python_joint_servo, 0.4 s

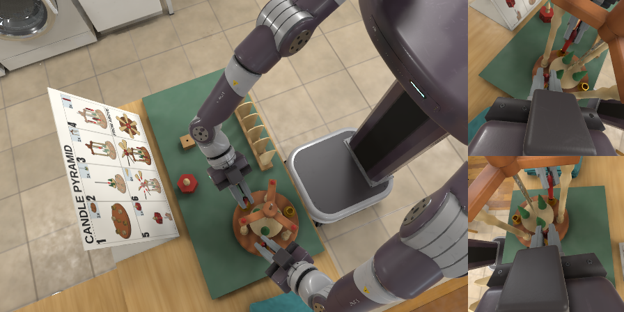R joints -13 92 5 40 -120 -58 52, 542 93 117, -12 73 -67, 99 17 0, 13. L joints 24 78 17 61 -109 -55 30, 545 213 115, 30 -71 -63, -92 -39 0, 13. Torso joints 901. Camera 610 260 932, -10 -33 -94, -92 39 -4
right.servo_j([-0.229, 1.610, 0.086, 0.699, -2.090, -1.019, 0.914])
right.gripper.move(0.013)
left.servo_j([0.413, 1.356, 0.300, 1.058, -1.907, -0.963, 0.526])
left.gripper.move(0.013)
torso.move(0.901)

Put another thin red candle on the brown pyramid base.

right.servo_j([-0.232, 1.639, 0.071, 0.674, -2.104, -1.018, 0.932])
right.gripper.move(0.000)
left.servo_j([0.417, 1.375, 0.294, 1.042, -1.914, -0.967, 0.530])
left.gripper.move(0.000)
